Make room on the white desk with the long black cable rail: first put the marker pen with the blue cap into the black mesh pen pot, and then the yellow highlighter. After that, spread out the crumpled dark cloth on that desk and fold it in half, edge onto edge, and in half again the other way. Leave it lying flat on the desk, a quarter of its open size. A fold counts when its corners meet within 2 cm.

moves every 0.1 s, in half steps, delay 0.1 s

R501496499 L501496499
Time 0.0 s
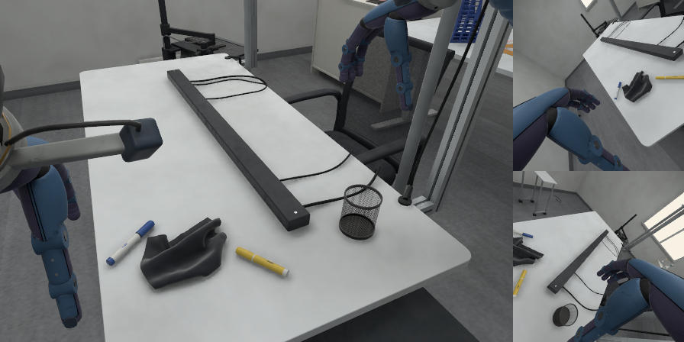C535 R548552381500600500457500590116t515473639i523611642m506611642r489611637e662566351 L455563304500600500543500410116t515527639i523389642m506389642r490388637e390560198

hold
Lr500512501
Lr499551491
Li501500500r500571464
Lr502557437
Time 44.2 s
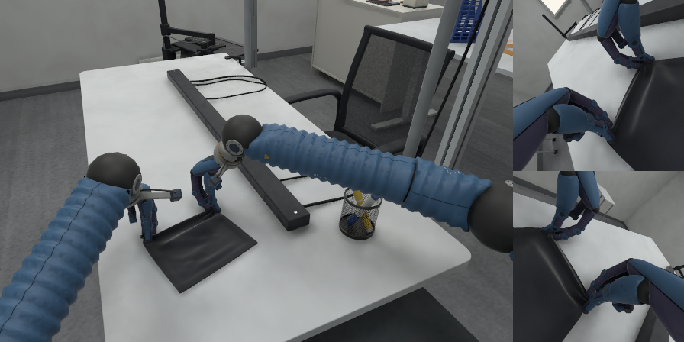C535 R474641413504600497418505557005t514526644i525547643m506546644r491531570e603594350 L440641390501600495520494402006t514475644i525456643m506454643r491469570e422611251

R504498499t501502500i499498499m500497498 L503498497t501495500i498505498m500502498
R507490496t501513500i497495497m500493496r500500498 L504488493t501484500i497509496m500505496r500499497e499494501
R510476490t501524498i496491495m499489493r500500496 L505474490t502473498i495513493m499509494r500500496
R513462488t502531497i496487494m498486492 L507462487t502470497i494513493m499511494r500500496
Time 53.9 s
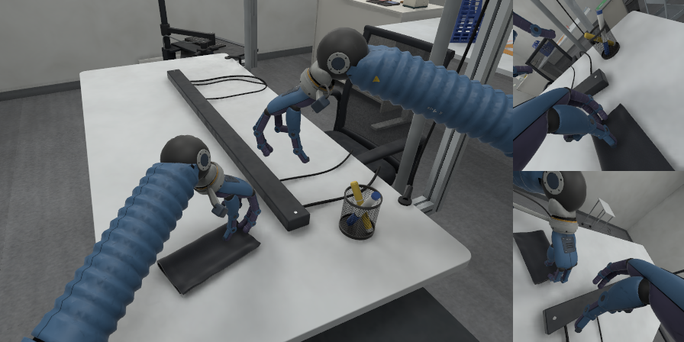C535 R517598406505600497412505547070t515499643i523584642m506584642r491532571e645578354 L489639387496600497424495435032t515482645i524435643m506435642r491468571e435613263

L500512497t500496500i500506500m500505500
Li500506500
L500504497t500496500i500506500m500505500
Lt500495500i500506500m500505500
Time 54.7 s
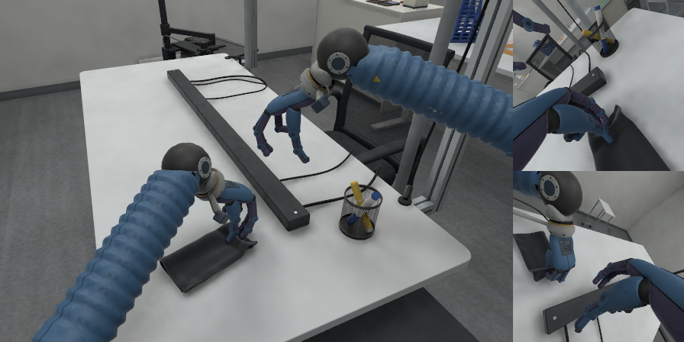C535 R517598406505600497412505547070t515499643i523584642m506584642r491532571e645578354 L490640387497600497425496434013t514476644i524450643m506447642r491468571e434613262

Lt501495500i500506500m500505500
Lt501495500i500506500m500505500
Lt501500500i500506499m500505500
L499500496i499502499m500506500
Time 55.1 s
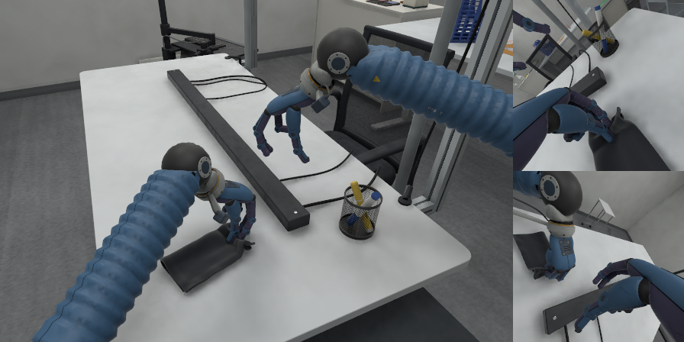C535 R517598406505600497412505547070t515499643i523584642m506584642r491532571e645578354 L490640387497600497425496434007t515476644i525456643m507453642r491468571e434613263

L497492494501500499500m500506500
L493484493503500497500t500494500i498504498m499502498r500500499
L489470488506500492500t501483500i497510496m499506495r500500497
L485456484510500488500t502473498i496514494m499510493r500500496
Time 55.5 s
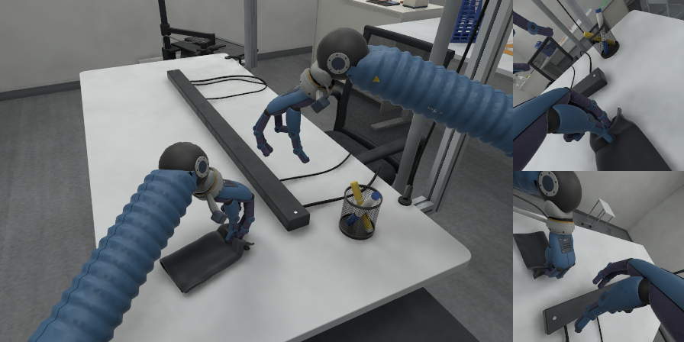C535 R517599406505600497412505547070t515499643i523584642m506584642r491532571e645578354 L489637386499600499425499434004t514475644i524457643m506456642r491468569e432613261

L478450480516500482500t502470497i495514493m499511493r500500496
R499496496 L470454474519500476500m499511494r500499496
L464464468523500472500t502471497r500499496
L460472464525500471500i497514493r500499497
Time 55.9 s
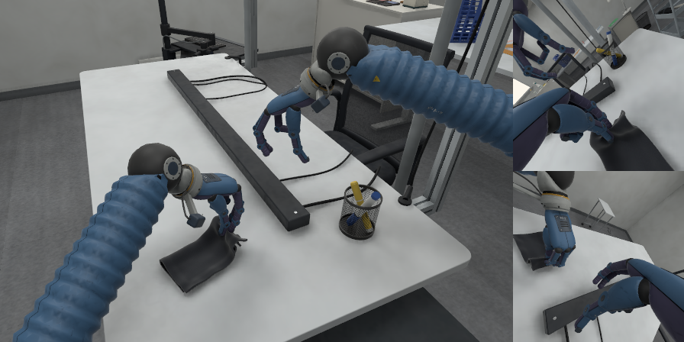C535 R517598406505600497412505547070t515499643i523584642m506584642r491532571e645578354 L484628382515598513426520436002t513473644i522457643m506456641r491467564e426619251

L456486459525500471500r500499497
L453498459526500470500t503471497m498512493r500499497
L452512458526500470500m498513493r500499497
R501496499 L452522458525502468500r500499497e501576425
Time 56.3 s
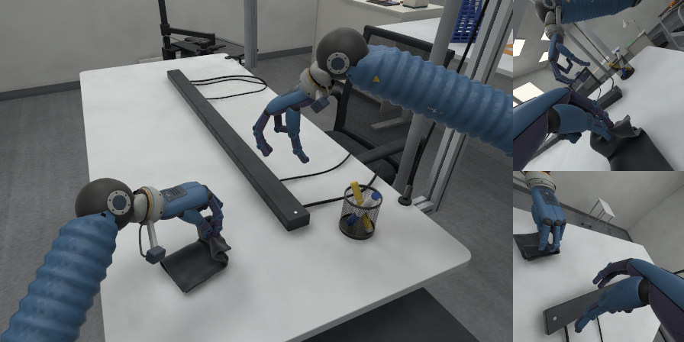C535 R517598406505600497412505547070t515499643i523584642m506584642r491532571e645578354 L475627375534589531433546442000t513473644i526459642m502458641r491466560e422633234

R501496499 L459528462523502472500m503511494r500498498
L464528468519500476500
L475522477513500482500
L485514484509500489500t501471497m498512493
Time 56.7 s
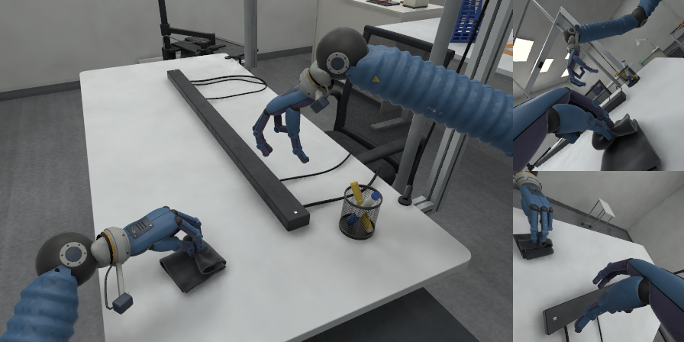C535 R517598406505600497412505547070t515499643i523584642m506584642r491532571e645578354 L468632369549576542442564450000t516472644i527458643m508458642r491464558e423645222

L495506491
L500500497501500499500
hold
L501498499
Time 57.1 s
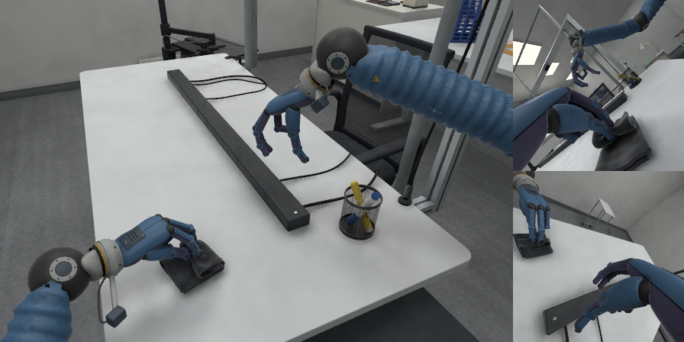C535 R517598406505600497412505547070t515499643i523584642m506584642r491532571e645578354 L468633368550574544444567451000t516472645i527458643m508458642r491464558e424647221

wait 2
R500496497
L504496499
L506496500
hold
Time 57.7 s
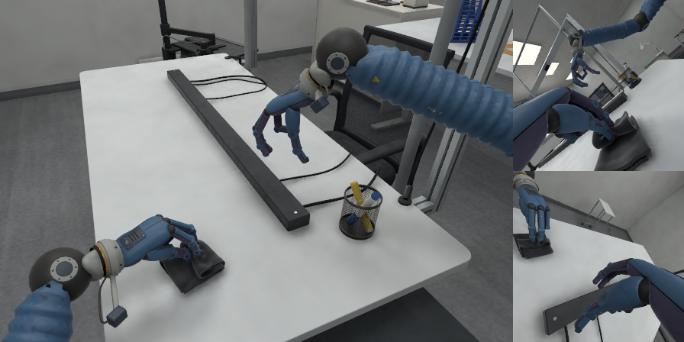C535 R517598406505600497412506547070t515499643i523584642m506584642r491532571e645578354 L468633368550575544444567451000t516472645i527458643m508458642r491464558e424647221

hold
hold
L497498497
L496500496i493512493m497511493
L493500496t500482499i495504496m498502496r500501503
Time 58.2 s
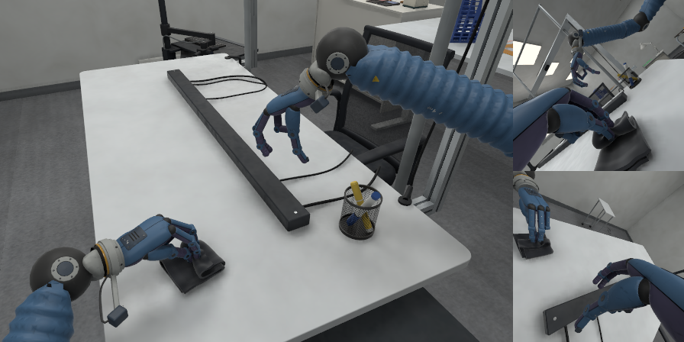C535 R517598406505600497412506547070t515499643i523584642m506584642r491532571e645578354 L468633368550575544444567451000t516472645i527457643m508457642r491464558e424648221

L493498496t499502501i499488500m500485500r500502506
R501496499 L494498494t499516500i498473501m499481500r500505509
L494496494t500520499i499477499m499476500r500503509
L496496496i498485499m499484501r500501506
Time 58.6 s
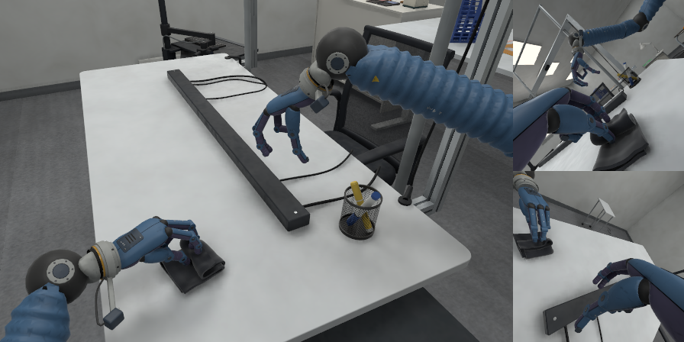C535 R517598406505600497412506547070t515499643i523584642m506584642r491532571e645578354 L466634367550575544444567451035t515484645i525433643m506436642r491469568e424648220

L497496497t500504500i499496499m500493501
L499496496
L499494496m500501500
L499494496
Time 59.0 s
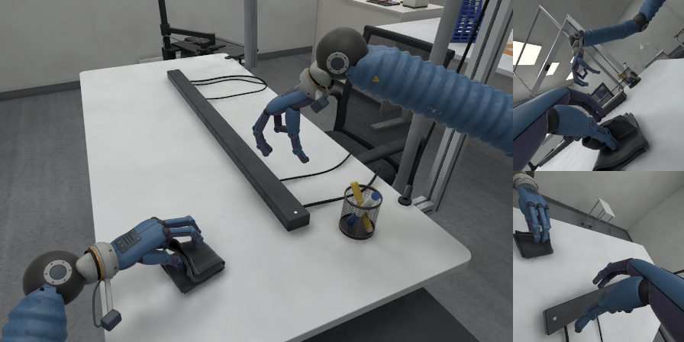C535 R517598406505600497412506547070t515499643i523584642m506584642r491532571e645578354 L466634367550575544444567451045t515488645i524428642m506429642r491468570e424648219

L497494497
L496494496
hold
L499496496
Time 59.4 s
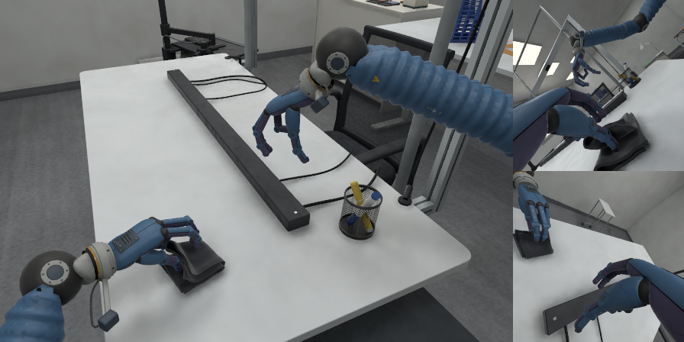C535 R517598406505600497412506547070t515499643i523584642m506584642r491532571e645578354 L465633366550575544444567451045t515488645i524428642m506429642r491468570e424647219

L499496496
L496492493
L490486490t500503499i500498500m500497500
L485480484t500506499i500494500m500494500
